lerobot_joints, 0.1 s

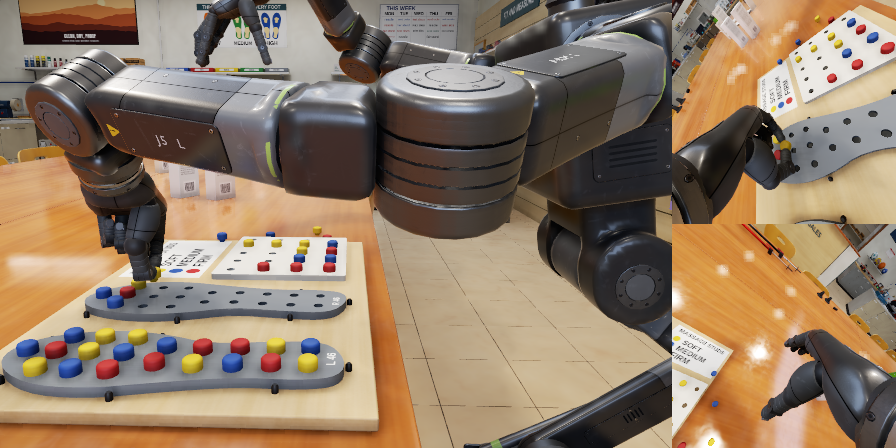R joints 112 27 -64 86 -113 102 -128, 583 -117 323, 0 0 -100, 100 0 0, 96, tips 15 -12 123, 21 106 124, 4 106 125, -13 107 122, -28 104 102. L joints 81 45 -64 70 104 -76 -58, 592 252 43, 0 0 -100, -24 97 0, 4, tips 18 -33 106, 18 -59 108, 6 -45 63, -10 -42 56, -22 -42 51. Torso joints 180. Camera 346 770 230, 6 -97 -22, -100 -6 1
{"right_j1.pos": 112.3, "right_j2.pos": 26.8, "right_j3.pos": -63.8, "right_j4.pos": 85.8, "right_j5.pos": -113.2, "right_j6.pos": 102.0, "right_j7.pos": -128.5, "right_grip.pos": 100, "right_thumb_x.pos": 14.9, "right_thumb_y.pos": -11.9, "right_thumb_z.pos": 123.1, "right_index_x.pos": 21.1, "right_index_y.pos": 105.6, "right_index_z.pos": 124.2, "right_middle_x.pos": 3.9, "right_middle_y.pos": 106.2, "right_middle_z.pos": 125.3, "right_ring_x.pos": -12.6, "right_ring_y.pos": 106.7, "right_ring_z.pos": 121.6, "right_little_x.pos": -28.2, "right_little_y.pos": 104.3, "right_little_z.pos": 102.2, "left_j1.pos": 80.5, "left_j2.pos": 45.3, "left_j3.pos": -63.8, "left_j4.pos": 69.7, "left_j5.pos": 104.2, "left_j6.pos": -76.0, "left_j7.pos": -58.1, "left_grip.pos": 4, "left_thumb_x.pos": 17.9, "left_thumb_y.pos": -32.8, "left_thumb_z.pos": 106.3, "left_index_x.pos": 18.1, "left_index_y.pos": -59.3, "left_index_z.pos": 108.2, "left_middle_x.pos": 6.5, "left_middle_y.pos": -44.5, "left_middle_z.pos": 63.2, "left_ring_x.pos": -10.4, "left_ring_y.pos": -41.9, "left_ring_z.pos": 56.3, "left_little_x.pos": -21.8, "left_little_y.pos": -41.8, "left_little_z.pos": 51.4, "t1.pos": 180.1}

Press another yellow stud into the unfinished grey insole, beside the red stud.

{"right_j1.pos": 112.3, "right_j2.pos": 26.8, "right_j3.pos": -63.8, "right_j4.pos": 85.8, "right_j5.pos": -113.1, "right_j6.pos": 102.0, "right_j7.pos": -128.5, "right_grip.pos": 100, "right_thumb_x.pos": 14.9, "right_thumb_y.pos": -11.9, "right_thumb_z.pos": 123.1, "right_index_x.pos": 21.1, "right_index_y.pos": 105.6, "right_index_z.pos": 124.3, "right_middle_x.pos": 3.9, "right_middle_y.pos": 106.2, "right_middle_z.pos": 125.3, "right_ring_x.pos": -12.6, "right_ring_y.pos": 106.7, "right_ring_z.pos": 121.6, "right_little_x.pos": -28.2, "right_little_y.pos": 104.3, "right_little_z.pos": 102.2, "left_j1.pos": 80.2, "left_j2.pos": 44.8, "left_j3.pos": -63.9, "left_j4.pos": 68.8, "left_j5.pos": 104.0, "left_j6.pos": -76.3, "left_j7.pos": -59.5, "left_grip.pos": 0, "left_thumb_x.pos": 17.8, "left_thumb_y.pos": -39.2, "left_thumb_z.pos": 102.8, "left_index_x.pos": 19.5, "left_index_y.pos": -51.4, "left_index_z.pos": 104.2, "left_middle_x.pos": 6.5, "left_middle_y.pos": -44.6, "left_middle_z.pos": 63.3, "left_ring_x.pos": -9.8, "left_ring_y.pos": -41.4, "left_ring_z.pos": 56.8, "left_little_x.pos": -21.3, "left_little_y.pos": -41.6, "left_little_z.pos": 51.5, "t1.pos": 180.1}
